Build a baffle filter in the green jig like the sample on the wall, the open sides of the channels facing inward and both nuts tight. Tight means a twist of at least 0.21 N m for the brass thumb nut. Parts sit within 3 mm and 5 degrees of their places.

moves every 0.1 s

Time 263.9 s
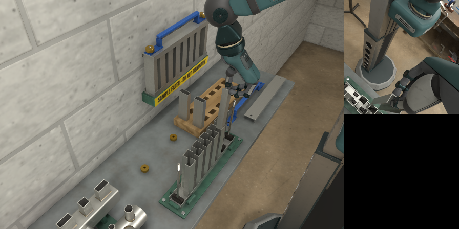C542 R546618409479594526582531453000t514534625i522545618m505546616e609522388

R520507534497503500500
R522510533497503500500
R520514528497503500500
R516523520498503500500
R511531513
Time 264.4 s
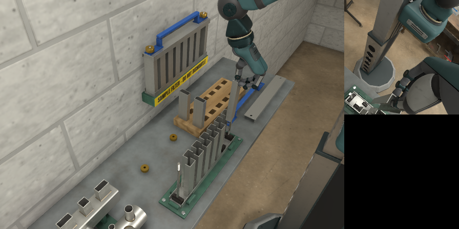C542 R556625425480596522580529447000t514534625i522545618m505546616e611522394

R506541506499501500500
R502547501
R500548500
R498544500500501500500
R497535502
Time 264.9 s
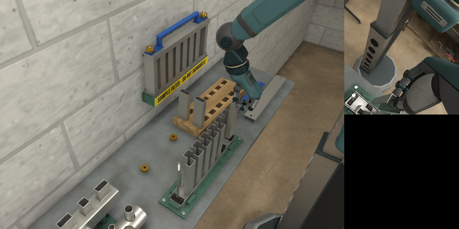C542 R557648427481596521579527445000t514534625i522545618m505546616e600529401

R496527503
R496523503
R496520503
R497512502
hold
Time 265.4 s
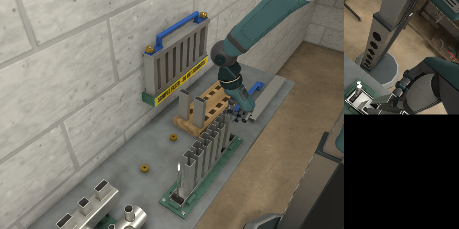C542 R555660429481596521579528445000t514534625i522545618m505546616e593535405

hold
hold
hold
R499499500
R498500500
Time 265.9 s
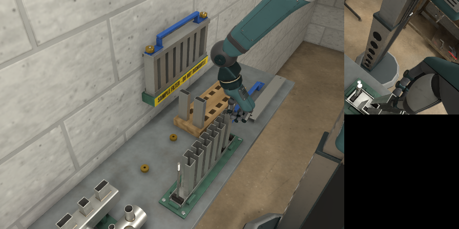C542 R555660429481596522579528445000t514534625i522545618m505546616e593535404

R499502500
R500504500
R500505500
R500506500
R500506500
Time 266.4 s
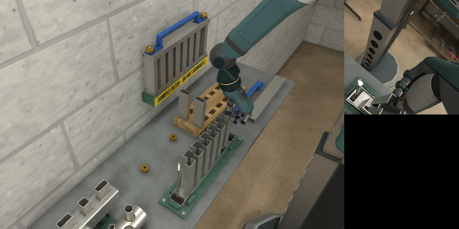C542 R555662429481596522579528445000t514534625i522545618m505546616e591537405

R500505500
R500505500
R500505500
R500505500
R501505500
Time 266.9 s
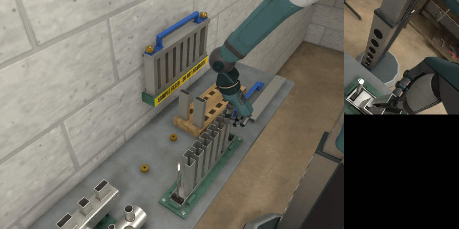C542 R555665429481596522579528445000t514534625i522545618m505546616e590538406

R501505500
R500505500
R500503500
hold
hold
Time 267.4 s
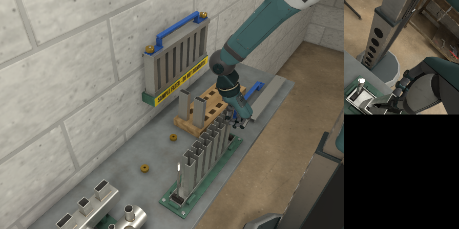C542 R555667429481596522579528445000t514534625i522545618m505546616e589539406

Rt503492500i501503502m500504504
Rt505493500m500506504
Rt507493500m500507505
R500501500t502491500i500502502m500503503
Rt497492500i499501501m500499501
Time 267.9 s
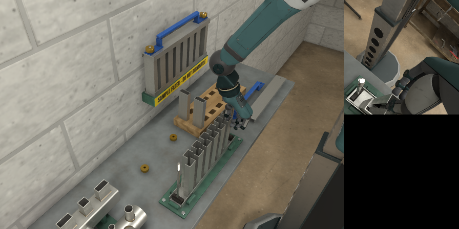C542 R555667429481596522579528445011t519524625i523548621m505552622e589539406

Rt496496500i499500501
Rt497500500i499501501
hold
Rt499502500i499501501
Rm499500501
hold
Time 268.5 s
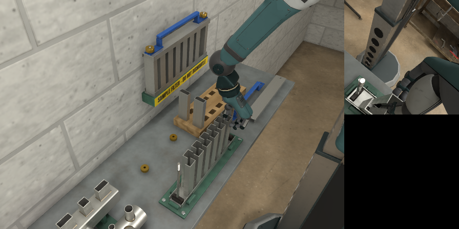C542 R555668429481596522579528445012t515523625i521550623m505550621e589540406

hold
R500493500
R500486500
R500483499
R500484499
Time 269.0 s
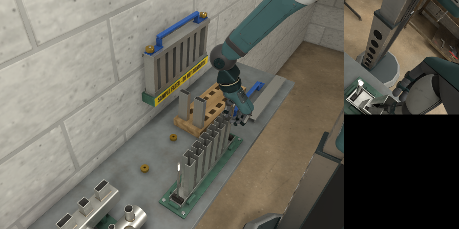C542 R555662429481596522579528445012t515523625i521550623m504550622e591537405

R500490500
hold
R500500500500500500500
hold
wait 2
R499490501502503501500t500498499i500522502m500520503
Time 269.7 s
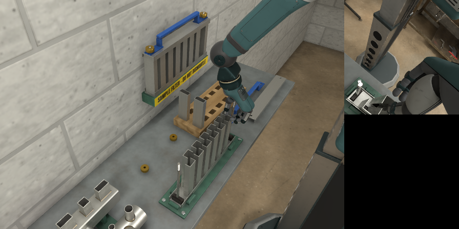C542 R555660429481596522579528445012t515523625i521550623m504550622e592536405

R497481503504507502500t500491499i500526502m500526503
R493481506508515504500i500525502
R488488510511525506500m500513500
R483495514514533509500m500506500
R481499516514539511500
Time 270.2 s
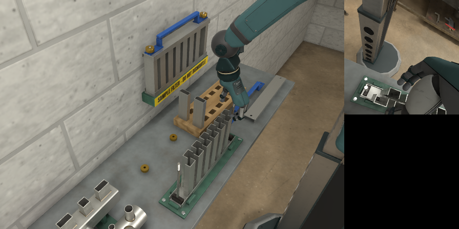C542 R550653434484589543553544428049t515515624i521579626m504578625e596532403

R482500517513541513500
R482501518511542514500
R481501519508542515500
R481501519506542516500
R482500520504542517500
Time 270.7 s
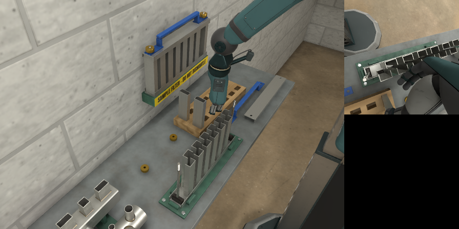C542 R541653444505578562480562424050t515514624i521579626m504579625e596533404

R483499520502542518500
R483499521501541519500
R483499521499540520500
R484499522497540521500
R485499522496540522500
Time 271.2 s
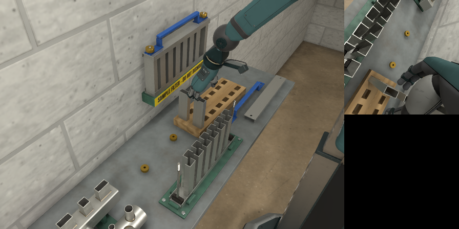C542 R533653453522582553422547459050t515514624i521579626m504579625e597534408

R486499523495539523500
R487499523493538524500
R488499524492537525500
R489499524492535527500
R490500523491533527500
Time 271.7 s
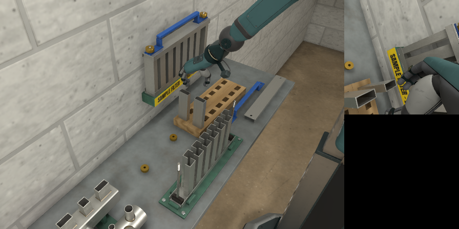C542 R525653466509596526404502527050t515514624i521579626m504579625e597536413

R492501521491529526500
R494503518492523522500
R496507513494516517500
R498514508497509509500
R500518503499503504500
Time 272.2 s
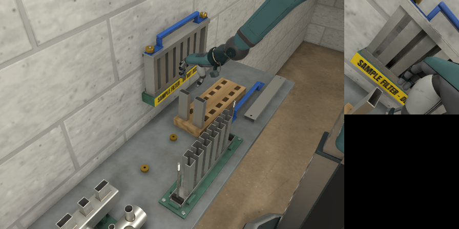C542 R521655473484598514423478560050t515514624i521579626m504579625e595540418

R500513501
R501505500500500500500
R501500500
hold
B501500500
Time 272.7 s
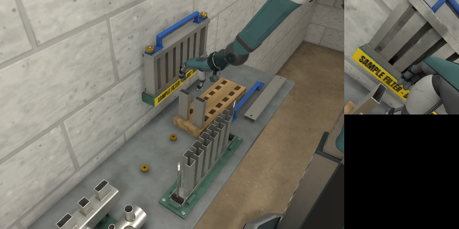C542 R521659474482597514424477561050t515514624i521579626m504579625e594542420

B508500500
B517500500
B521500500
B514500500
hold
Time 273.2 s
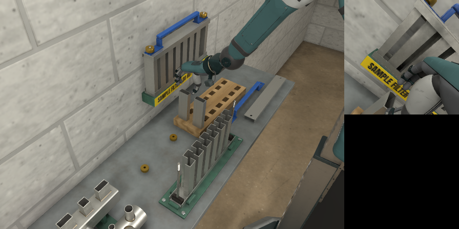C542 R517659467483597514424478561050t515514624i521579626m504579625e590542414

hold
hold
hold
hold
hold
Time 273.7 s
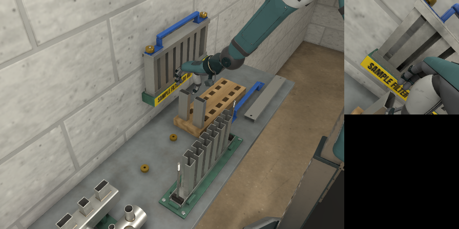C542 R517659468483597514424478561050t515514624i521579626m504579625e590542414

R501508501
R499517499
R499522499
R499520501
R501513501
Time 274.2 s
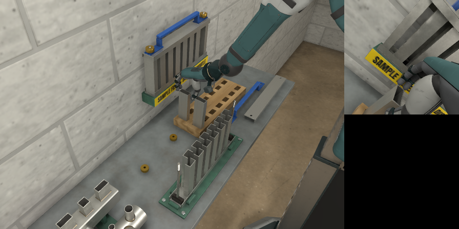C542 R517667468483597514424478561050t515515624i521579626m504579625e587547417

hold
R500500499501499500500
Rt500499501
R500500500500500500500
Rt500506500i500494499m500494500
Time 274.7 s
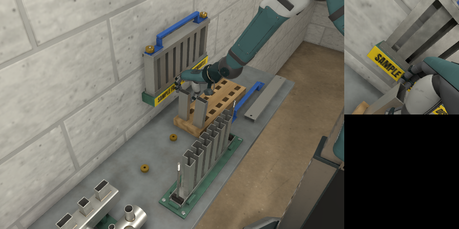C542 R517668468483597515424477561050t515514625i521579626m504579625e586548417

Rt501503500i500498500m500499500
Rt501511498i500493499m500497499
Rt501518496i500489498m500496499
Rt502524494i500484497m500492498
hold
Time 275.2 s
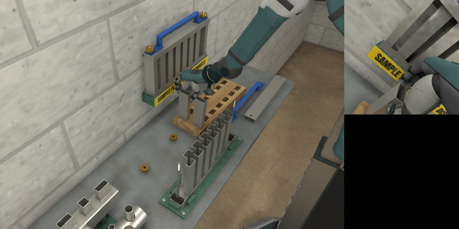C542 R517668468483597514424478561038t515522624i521575625m504576625e586548417

Rt502523494i499482496m500490498
hold
Rt502524493m501491498
hold
Rt501517496i499488498m501495499
R500498499
R500491499
R500482500
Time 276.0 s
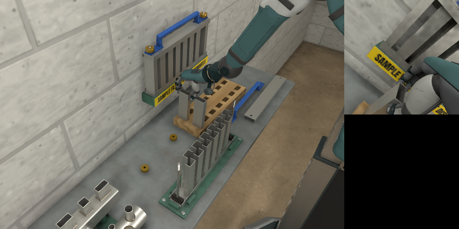C542 R517667468483597514424478561038t515522624i521574625m504574625e587547417

R500473500t502519495i499486497m501493498
R500466500t502522494i499485496m501492498
R500459500t502525493i499483496
R500452500
R501448499
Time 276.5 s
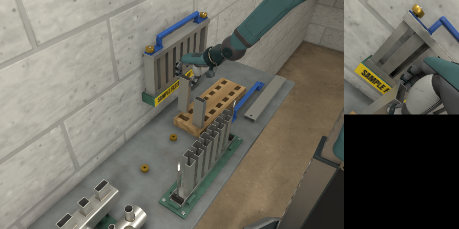C542 R517652468483597514424477561037t515522624i521573625m504574625e595536410

R502446498
R505449494
R509453489
R516461482500499500500
R522468476
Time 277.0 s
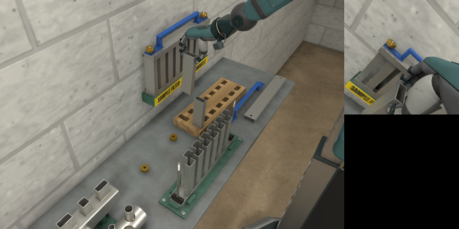C542 R521624464482597514424477560037t515522624i521573625m504574625e608524399

R529477469500498500500
R534484465
R537489463500498500500
R537490463500498499500
R536491464500498499500
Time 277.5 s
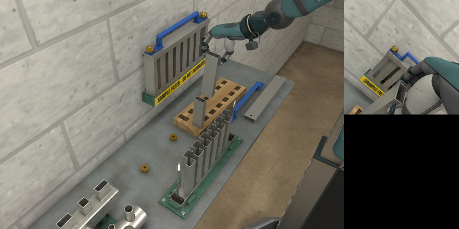C542 R538616446482597515422476558037t515522624i521573625m504574625e627516383

R533492467
R528494473500499500500
R521495480
R511497489
R503499497499500499500
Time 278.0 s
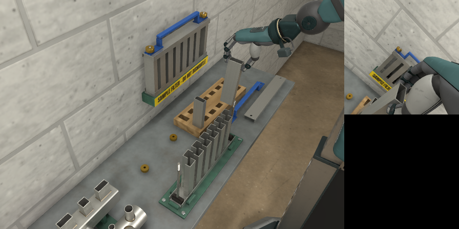C542 R551613434481597515421476556037t515522624i521573625m504574625e642514372

R499500500
hold
B500500499
B496500491
B489500475
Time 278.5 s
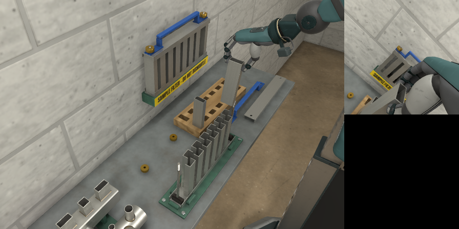C542 R552613435482597514421477557037t515522624i521573625m504574625e642514373

R501499502 B481501457
B475501443
B471502435
R501499500 B469502431
B470502432
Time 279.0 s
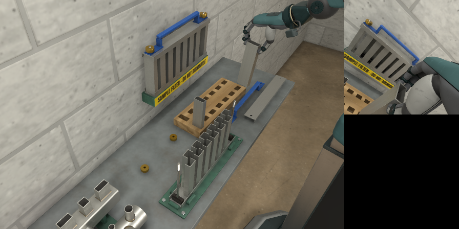C542 R572613464485597518435477572037t515522624i521573625m504574625e648514384

B473502440
B478501451
B485501468
R499499499 B493500485
R498499498 B495500505
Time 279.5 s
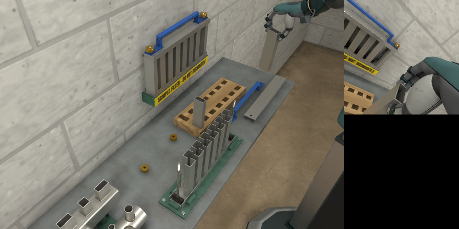C542 R591613482488597520446477581037t515522624i521573625m504574625e654514391

B490500524
B482499542
R503499501t504525493m500491497 B475499557
B471498565
B469498569
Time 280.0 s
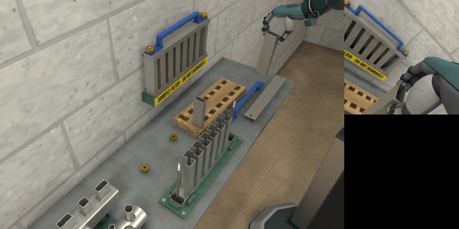C542 R588613475485597518434477572037t516522624i521573625m504573625e664514396

B470498566
B474499558
B480499545
B487500528
B496500511
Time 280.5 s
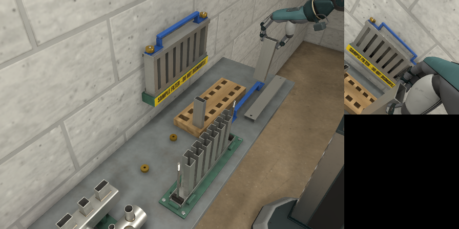C542 R585613467482597514422477558037t517521624i521573625m503573625e674514403

R499499500t501525493m501493498 B510500501
B527500498
B542500499
B552500499
B557500499
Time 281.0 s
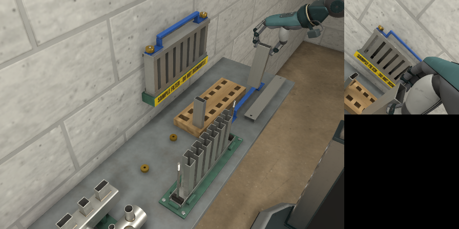C542 R575613455482597514422477558037t516521624i521573625m504573625e665514391

B556500499
B548500499
B536500499
B520500500
hold
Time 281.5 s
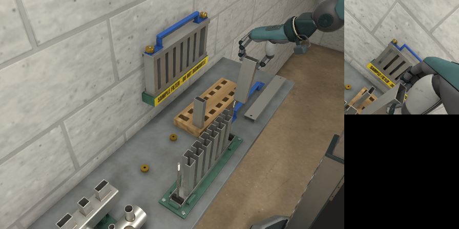C542 R562613437482597515422477558037t516522624i521573625m504573625e652514374

hold
hold
hold
hold
hold
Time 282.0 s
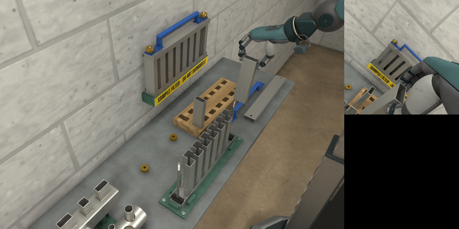C542 R562613437482597515422477558037t516522624i521573625m504573625e652514374

R500499502
R496502507500501499500
R493505513
R491506517499502498500
R492505517
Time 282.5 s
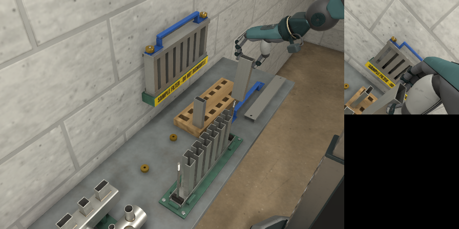C542 R560615442484598514423479560037t516522624i521573625m504573625e647514378

R495502511500501499500
hold
R501499500
hold
hold
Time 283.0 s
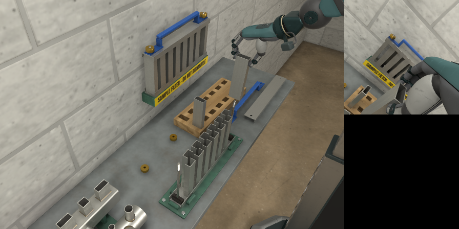C542 R559616445485598514423480560037t516522624i521573625m504573625e645515380

hold
R501500499499500500500
R502502499499501500500
R501506499
R500512500
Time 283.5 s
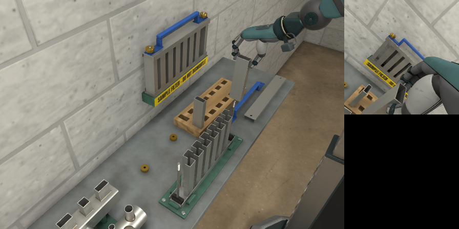C542 R559616445485598513423480561037t516522624i521573625m504573625e644515380

R500516500
R500520500
R500525500t501525493
R500531499
R500534500
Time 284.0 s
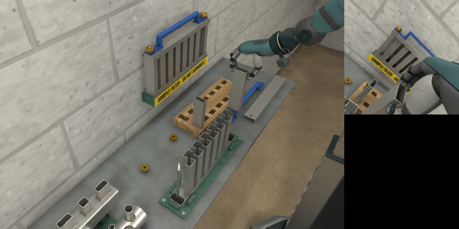C542 R559629445485598513423480561037t515522624i521573625m504573625e636516387

R500534500
R501534500
R501534499
R500534500
R500533500
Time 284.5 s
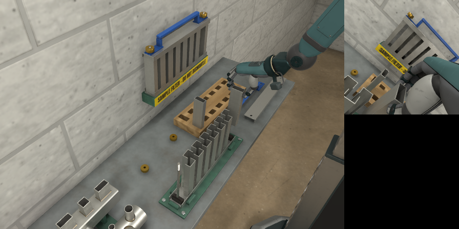C542 R559648445485598513423480561037t515522624i521573625m504574625e621522399

R500529500
R501524499
R501513499
hold
R500499500
